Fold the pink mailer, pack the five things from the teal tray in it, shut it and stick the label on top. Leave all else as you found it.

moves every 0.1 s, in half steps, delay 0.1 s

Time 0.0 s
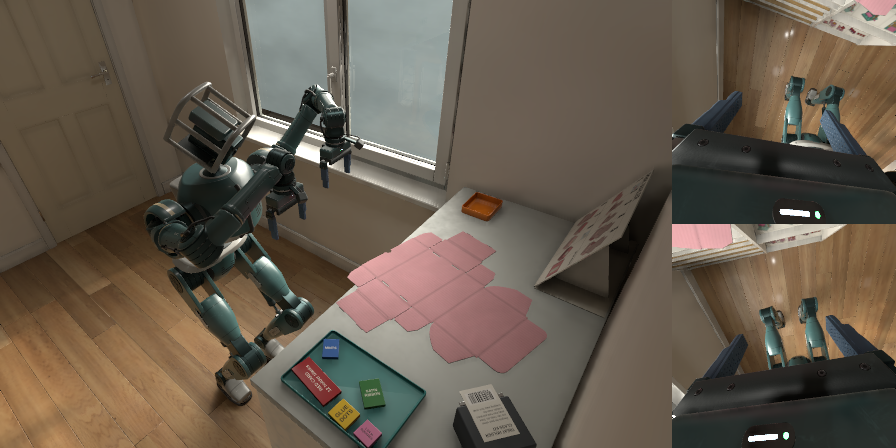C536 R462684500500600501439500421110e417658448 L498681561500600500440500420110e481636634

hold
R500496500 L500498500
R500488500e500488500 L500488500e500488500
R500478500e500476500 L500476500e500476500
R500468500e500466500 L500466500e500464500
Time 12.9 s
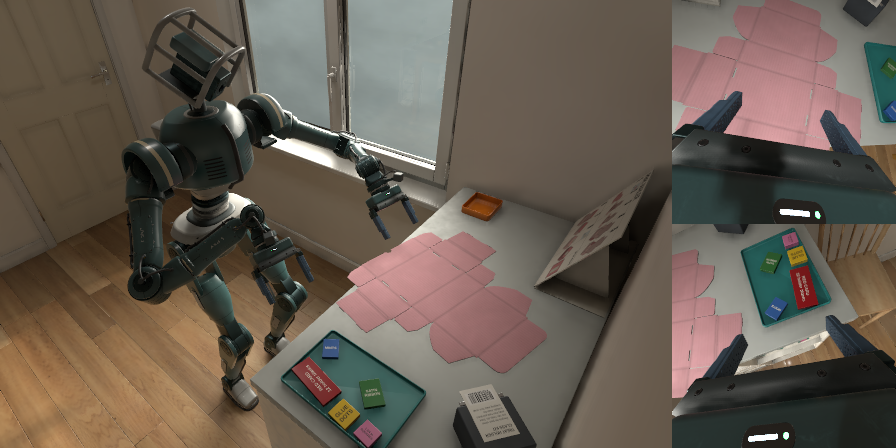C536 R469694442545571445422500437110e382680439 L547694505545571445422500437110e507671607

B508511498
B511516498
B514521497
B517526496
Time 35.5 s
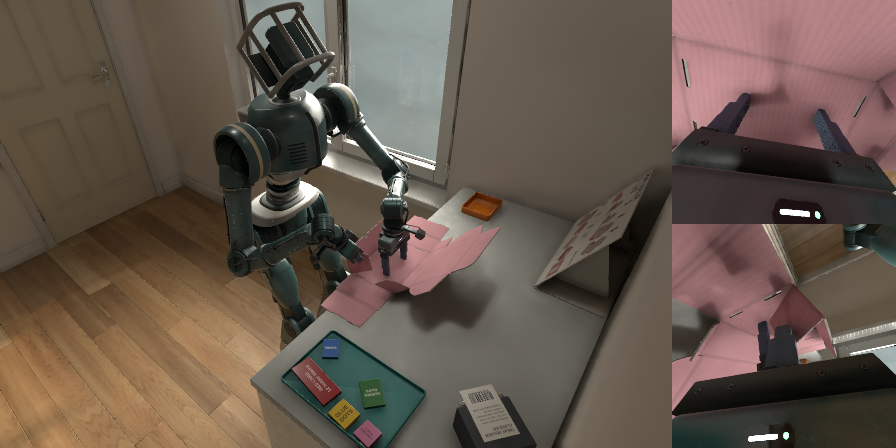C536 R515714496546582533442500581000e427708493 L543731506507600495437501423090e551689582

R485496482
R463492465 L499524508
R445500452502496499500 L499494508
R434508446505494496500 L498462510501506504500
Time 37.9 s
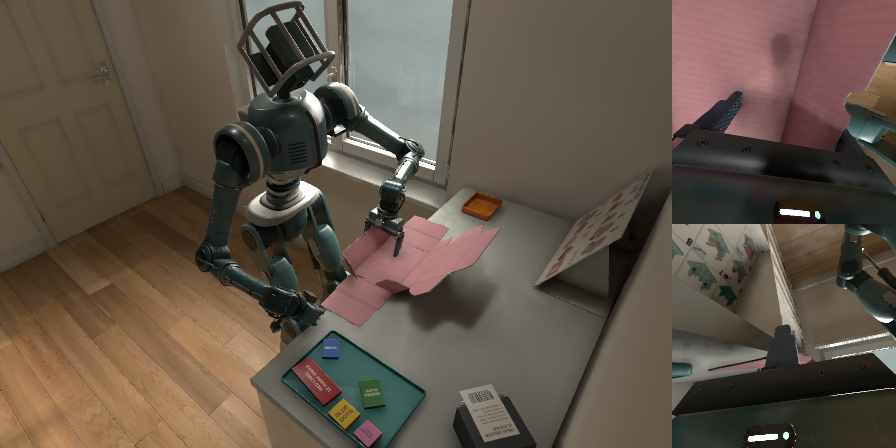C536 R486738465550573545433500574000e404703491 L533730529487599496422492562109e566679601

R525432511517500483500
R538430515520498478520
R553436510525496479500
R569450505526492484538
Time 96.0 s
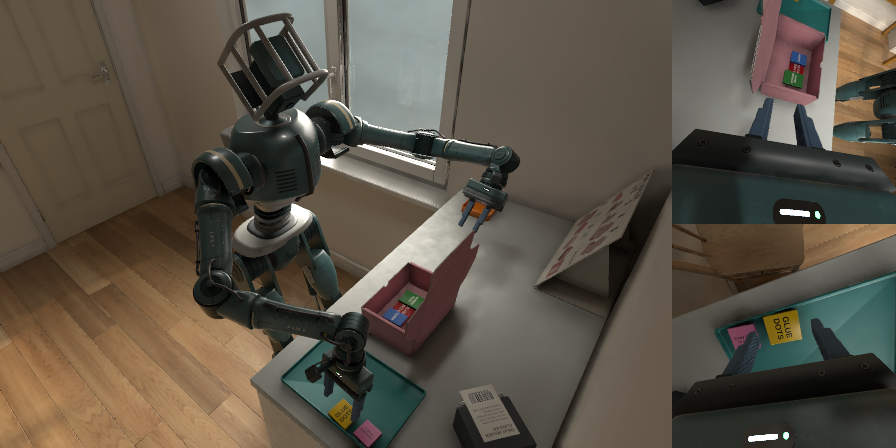C536 R498722379487598488431500573073e435662411 L588681487448571452424487564030e572656572

R500524500
R500516500500500500460
R502510499500500500460
R503504497500500500460
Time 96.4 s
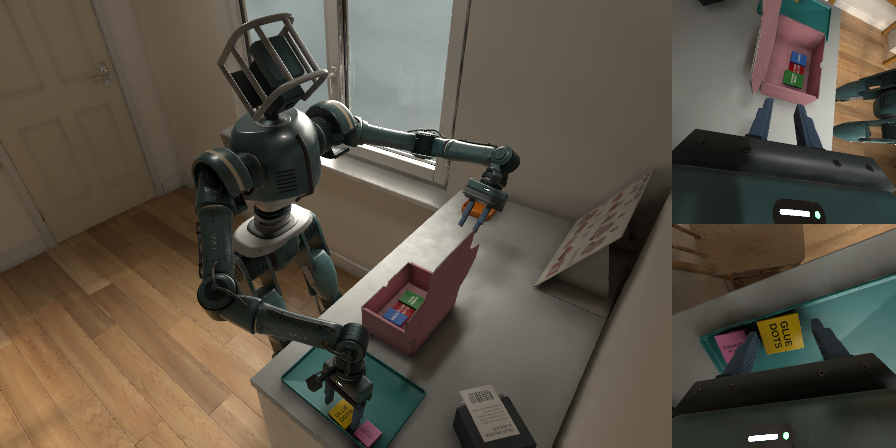C536 R498729380487598488432500573066e436665412 L588680487448571452424488564030e572656572

R503500497500500500460
R502498499500500500490
R502498499499500498490
R502500499499500498490
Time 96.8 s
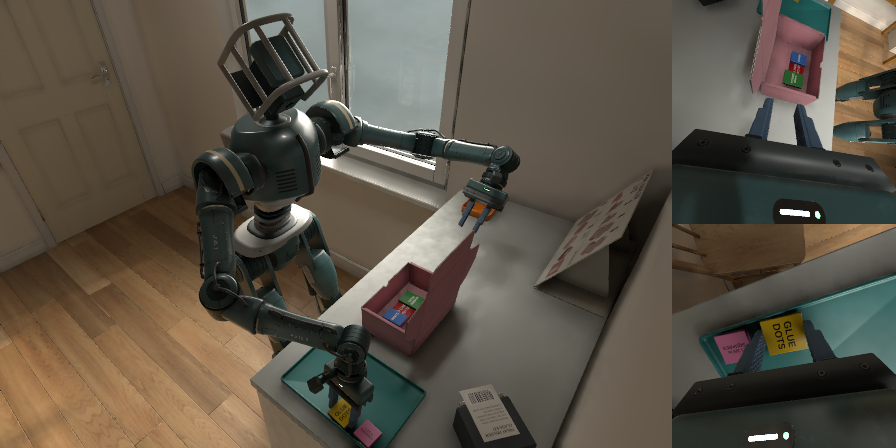C536 R499729379487598488432500573053e436665412 L588681487448571452424487564030e572656572

R499500498500500500490
R500500500
hold
hold
R500476500
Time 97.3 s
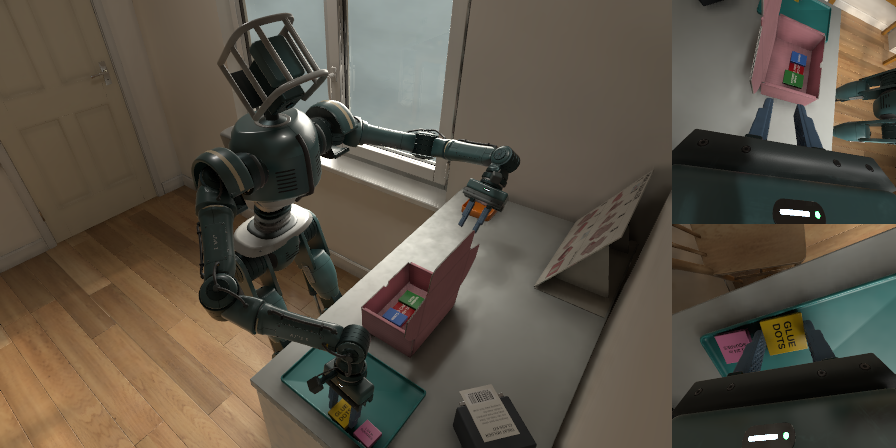C536 R499729379487598488432500573053e436665412 L588681487448571452424487564030e572656572

R501450504500496500500
R513434521500476500500
R524434543501454502500
R534444561501444502500
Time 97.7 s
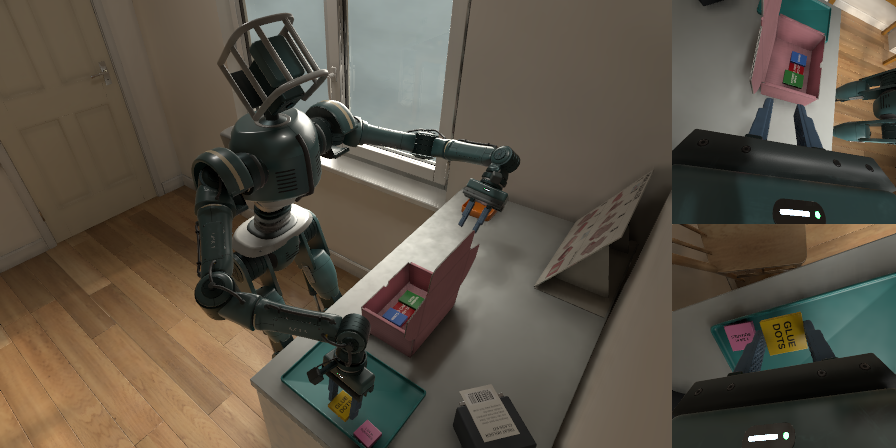C536 R501719382489598486423500564053e435661410 L588680487448571452424487564030e572656572

R540458574501442502500e509484498
R546468582500442500500e518486500
R547470583500442500500e525490502
R549474582501442502500e531496505
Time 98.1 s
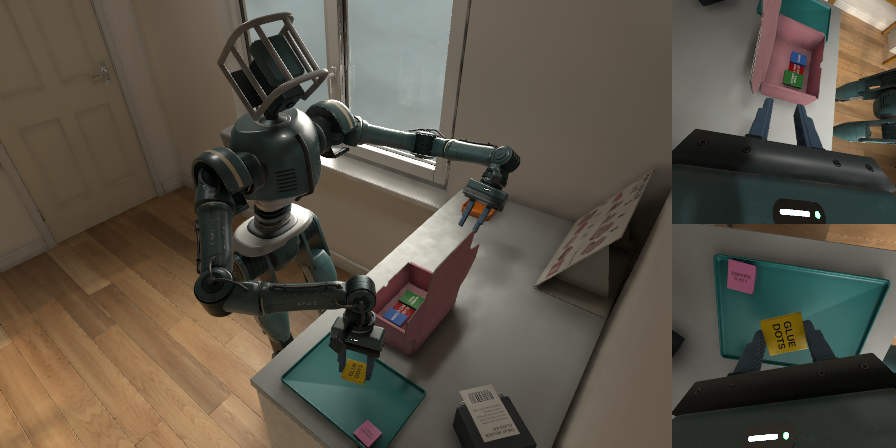C536 R509710398496598483403500526053e438658410 L588680487448571452424487564030e572656572

R552476582503442500500e541494507
R555480580503442500500
R559482578500442500500
R568488576500442500500
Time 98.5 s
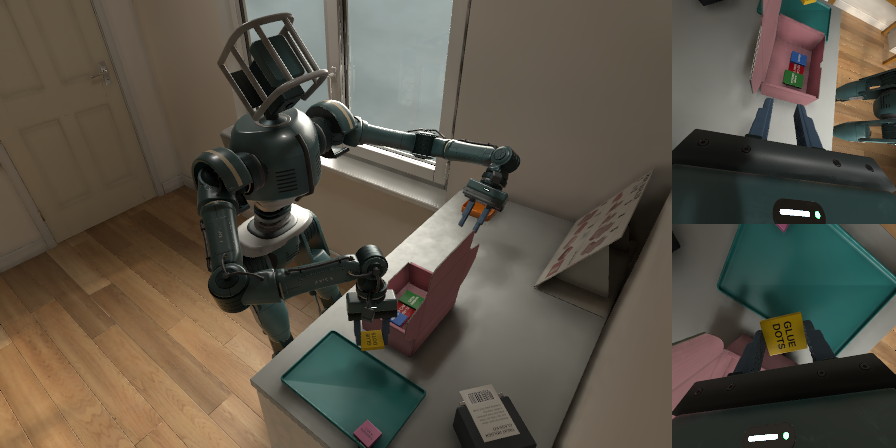C536 R521705415503598483402500483053e448657412 L588681487448571452424487564030e572656572

R574496568500442500500
R579504559502442499500
R580510553502444499500
R574514547500448500500
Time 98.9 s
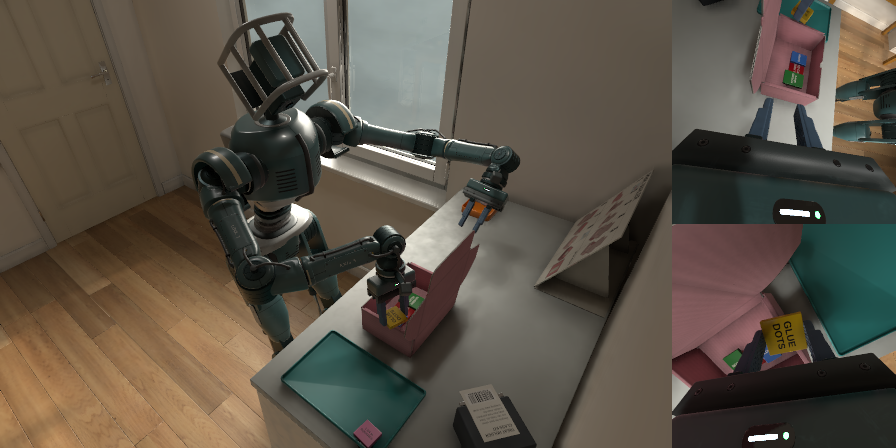C536 R537704430510599486418500443053e461657419 L588681487448571452424487564030e572656572

R564512538500458500500e550492531
R537506519500476500500
R512502505
hold
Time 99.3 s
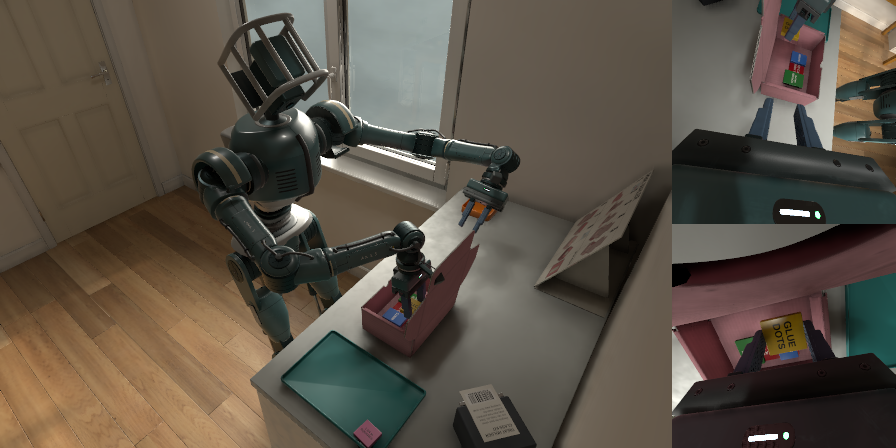C536 R548706436513599488434499424053e468656423 L588681487448571452424487564030e572656572

hold
R500538500
R500576500
R498596501
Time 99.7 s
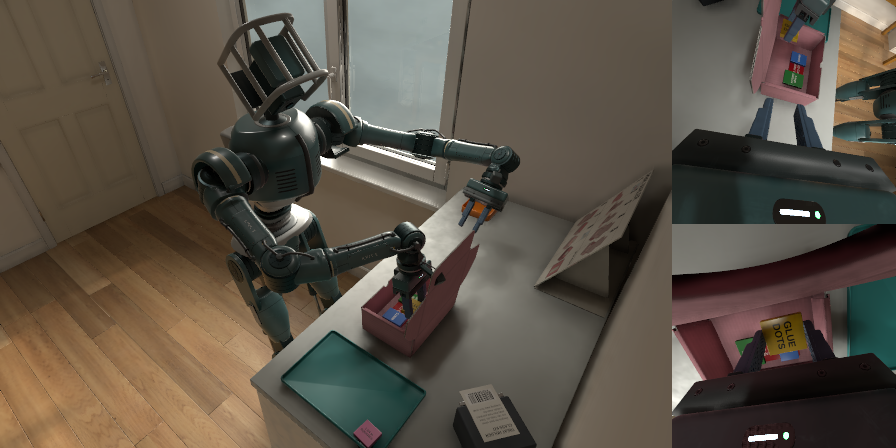C536 R548712436513599489435500424053e468660424 L588680487448571452424488564030e572656572

R500586500
R500562500
R500536500
R500516500
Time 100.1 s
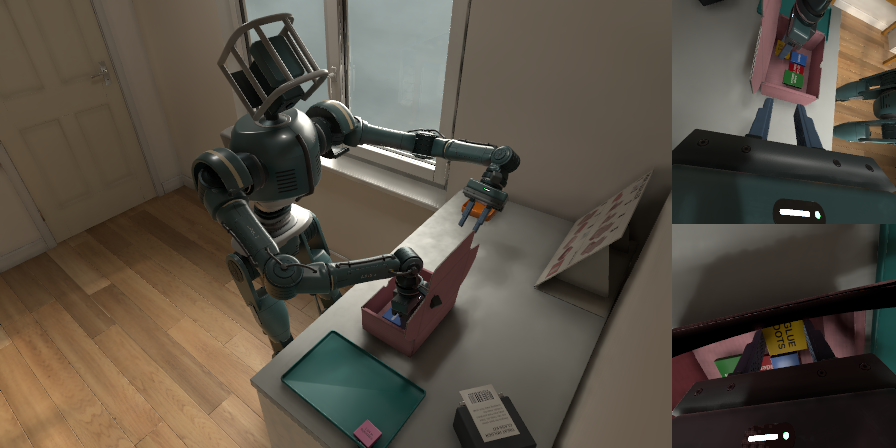C536 R548727436512599488435499424053e468666427 L588680487448571452424487564030e572656572

R498510501500498500514
hold
R500502500
hold
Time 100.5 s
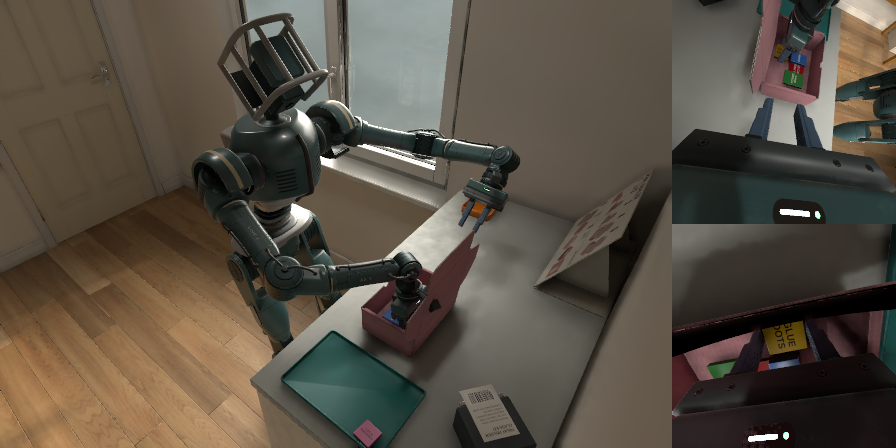C536 R548729436513599488435499424063e468667427 L588681487448571452424487564030e572656572

hold
hold
R500474500
R500446500e498470486
R501416502
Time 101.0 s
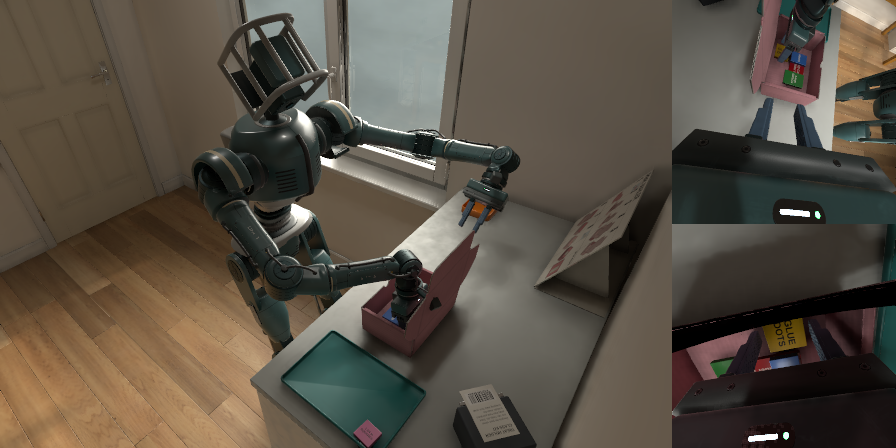C536 R548726436513598488435500424067e468666427 L588681487448571452424487564030e572656572

R497400505500504500500
R480402501500514500500
R460414487500526500495
R439436463500540500500
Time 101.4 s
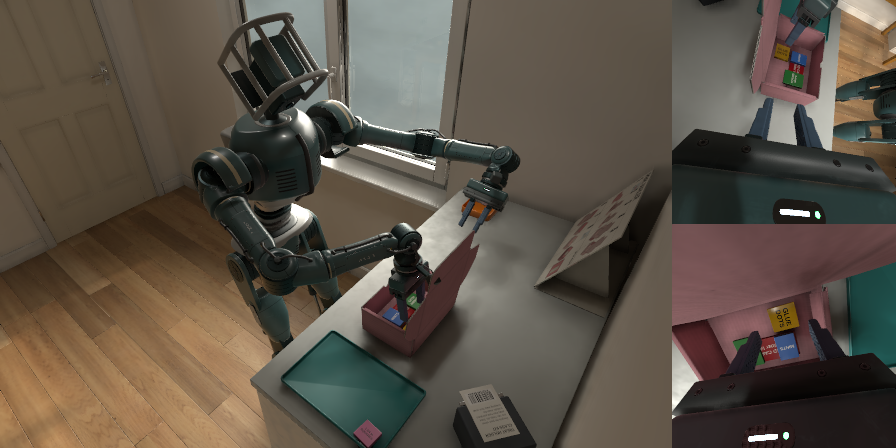C536 R545706436513598488430500428067e467658423 L588681487448571452424487564030e572656572

R425454440500550500500e441480458
R416462430500554500500e430482458
R416464427500554500500e429484463
R416466427501556502500
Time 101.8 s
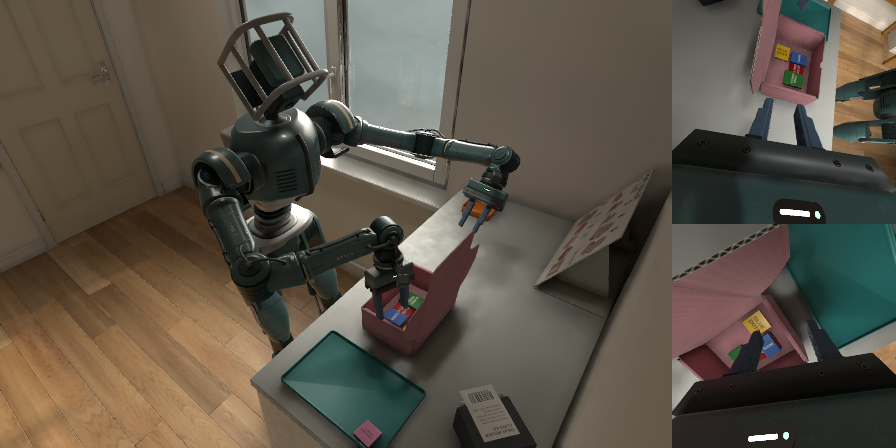C536 R529695424508598484410501457062e455653415 L588680487448571452424487564030e572656572

R418468425501556502500
R424480420498556501500
R436496413498554501500
R459520409500554500500
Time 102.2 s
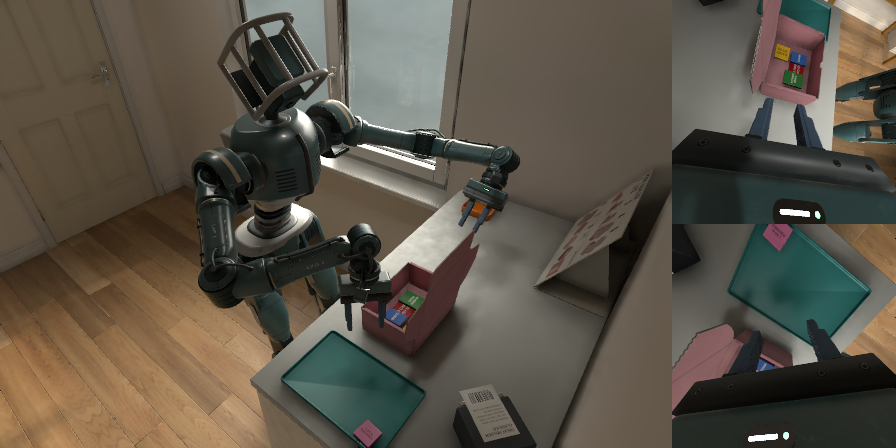C536 R512690408501598482400500497062e440651409 L588680487448571452424488564030e572656572

R481544403500556500500
R499560406498554501500e515510505
R510566410498554501500
R514568412497554500500
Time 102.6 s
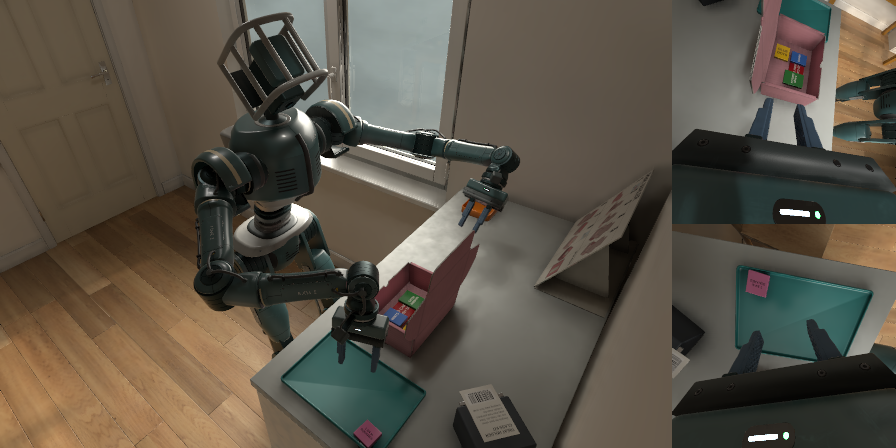C536 R509701385492599485409499542062e440654409 L588681487448571452424488564030e572656572

R515568416499552498500
R513560423499546498500
R512550437497538500500
R509528464497522500500
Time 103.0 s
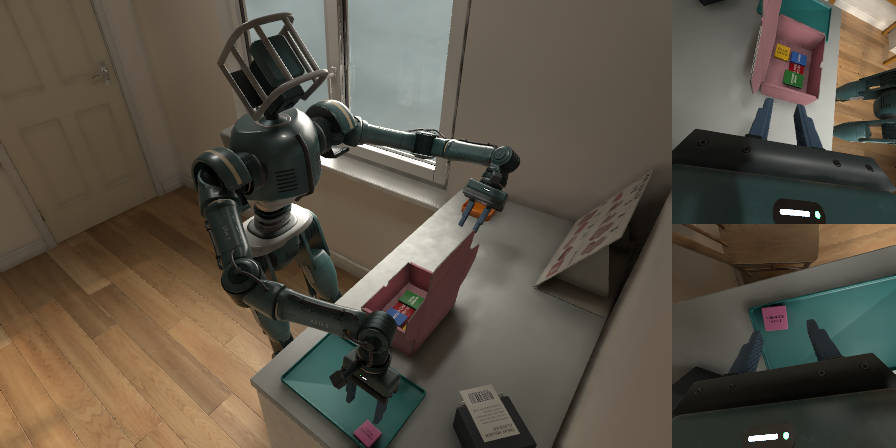C536 R511714369487599489429499571062e454656415 L588681487449571452424488564030e572656572

hold
hold
hold
R498534504500502500500
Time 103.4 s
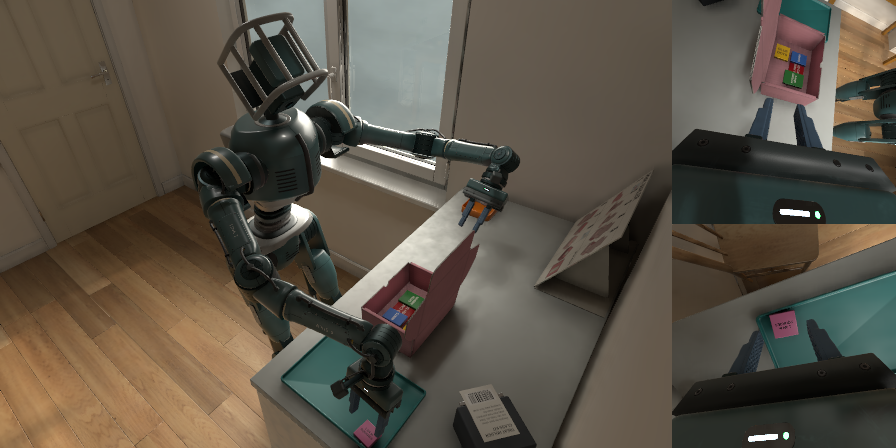C536 R511715367487598488432500573062e456656416 L588680487448571452424488564030e572656572

R495564507500504500500
R497562505
R501542502
R500526500499500498500
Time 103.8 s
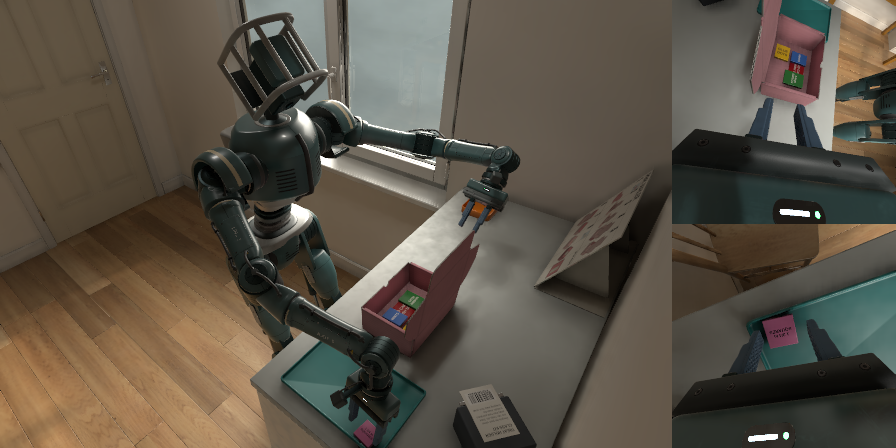C536 R511726368487598489433500574062e457660417 L588681487448571452424487564030e572656572

R500518500499500498460
R500510497497500497460
R503502497499500498460
R503500497499500498460
